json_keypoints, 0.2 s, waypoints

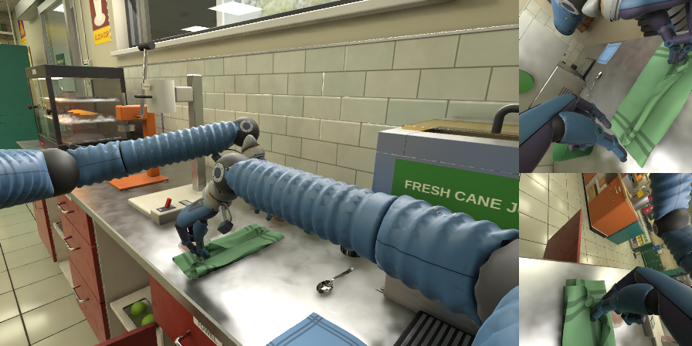R 574 376 922, 24 14 -96, -61 79 -3, 0, tips 16 32 144, 15 45 143, 6 37 78, -8 32 66. L 784 383 961, 10 2 -100, 17 98 4, 25, tips 16 -12 144, 15 -69 142, 6 -36 80, -9 -31 71. Camera 224 -176 1301, 67 69 -27, 72 -70 1
{"right": {"points": [545.6, 359.3, 1037.0, 579.9, 368.4, 922.0, 567.8, 384.2, 921.3], "thumb": [16.0, 31.5, 143.9], "index": [14.9, 44.7, 142.8], "middle": [6.2, 37.0, 77.6], "ring": [-8.3, 31.7, 65.8]}, "left": {"points": [772.3, 380.2, 1080.8, 787.8, 405.0, 962.2, 780.0, 360.7, 960.5], "thumb": [15.8, -12.3, 144.2], "index": [15.2, -68.7, 142.2], "middle": [6.2, -35.8, 79.7], "ring": [-8.7, -31.5, 70.7]}}

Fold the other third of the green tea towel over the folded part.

{"right": {"points": [545.7, 359.3, 1038.1, 580.1, 368.3, 923.0, 567.9, 384.2, 922.4], "thumb": [18.9, 74.3, 134.1], "index": [23.8, 8.3, 117.3], "middle": [6.2, 37.0, 73.6], "ring": [-8.3, 32.7, 62.6]}, "left": {"points": [772.4, 380.2, 1080.7, 787.7, 404.1, 962.1, 780.3, 361.7, 960.5], "thumb": [14.9, -13.6, 144.2], "index": [15.2, -68.5, 142.4], "middle": [6.4, -34.8, 80.0], "ring": [-8.7, -31.0, 70.9]}}
